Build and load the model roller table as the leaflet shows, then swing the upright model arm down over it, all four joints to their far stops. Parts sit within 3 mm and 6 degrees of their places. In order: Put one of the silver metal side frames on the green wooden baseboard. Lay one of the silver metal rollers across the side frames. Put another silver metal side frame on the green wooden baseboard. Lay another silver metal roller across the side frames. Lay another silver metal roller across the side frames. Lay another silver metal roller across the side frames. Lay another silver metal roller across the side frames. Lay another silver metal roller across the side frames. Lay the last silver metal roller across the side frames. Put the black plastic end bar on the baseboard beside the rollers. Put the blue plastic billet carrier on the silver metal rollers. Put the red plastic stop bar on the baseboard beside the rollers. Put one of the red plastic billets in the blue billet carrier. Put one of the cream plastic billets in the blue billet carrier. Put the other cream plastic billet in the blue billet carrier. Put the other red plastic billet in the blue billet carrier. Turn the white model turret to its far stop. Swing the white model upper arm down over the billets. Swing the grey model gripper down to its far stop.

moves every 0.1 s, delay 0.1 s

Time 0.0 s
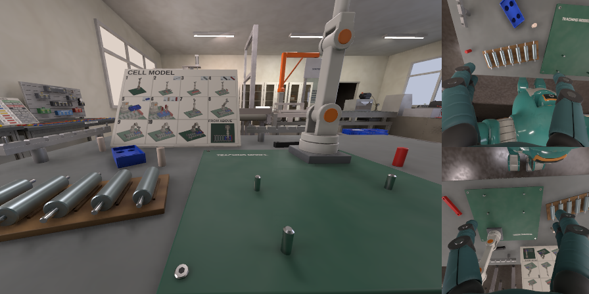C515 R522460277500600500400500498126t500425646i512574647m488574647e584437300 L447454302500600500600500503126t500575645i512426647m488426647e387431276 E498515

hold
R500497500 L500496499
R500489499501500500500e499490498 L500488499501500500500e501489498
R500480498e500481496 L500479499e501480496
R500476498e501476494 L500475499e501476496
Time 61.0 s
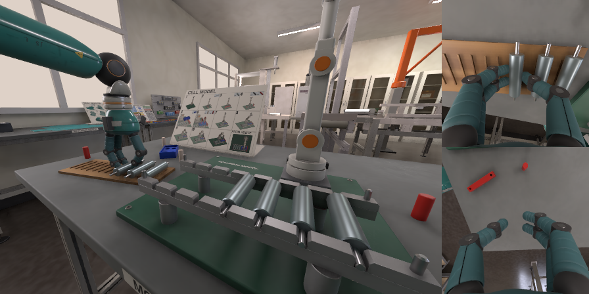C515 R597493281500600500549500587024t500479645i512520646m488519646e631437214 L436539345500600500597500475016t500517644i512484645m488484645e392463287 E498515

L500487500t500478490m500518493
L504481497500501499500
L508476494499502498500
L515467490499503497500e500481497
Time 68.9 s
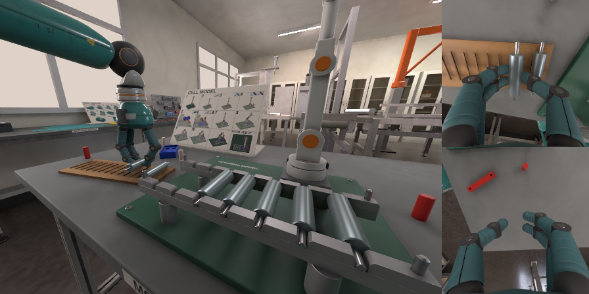C515 R597493281500600500549500587024t500479645i512520646m488519646e631437214 L448533342501600500597499474016t500517644i512484646m488484646e396460289 E498515

L525458480498506495500m500515494
L534467472497506494500
L541481467497506494500t500483493i500515494m500514495
L546493462497507494500e509496505
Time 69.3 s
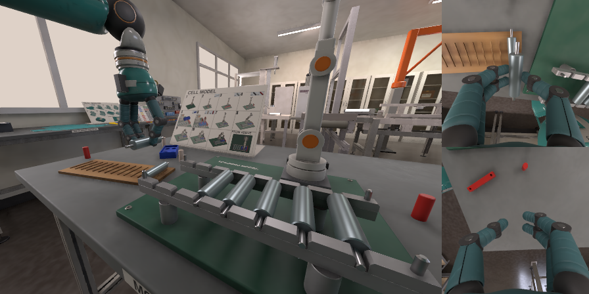C515 R597493281500600500549500587024t500479645i512520646m488519646e631437214 L458518333508600497594491466016t500517644i512484646m488484646e395454288 E498515

L547500460497507493500e512498507
L545508459497507493500
L542514462497506494500
L533516471498505495500
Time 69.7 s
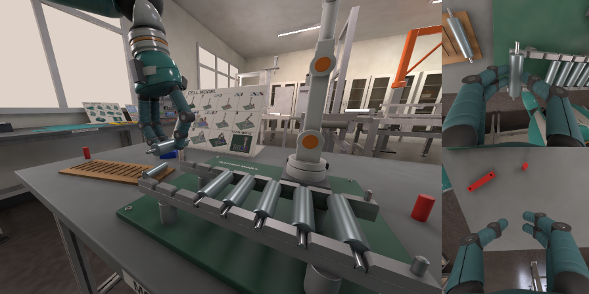C515 R597494281500600500549500587024t500479645i512520646m488519646e631437214 L478517316517598492589481457016t500517644i512484646m488484646e400453291 E498515

L523515480498503496500
L512509490499502498500
L504503497
Lt500484493i500514495m500513495
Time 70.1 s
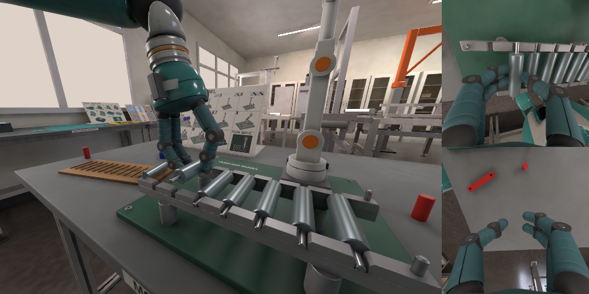C515 R597494281500600500549500587024t500479645i512520646m488519646e631437214 L489523306521597488585476453016t500517644i512484646m488484646e405457294 E498515

hold
hold
L499501500
L499503499500499500500
L500505499
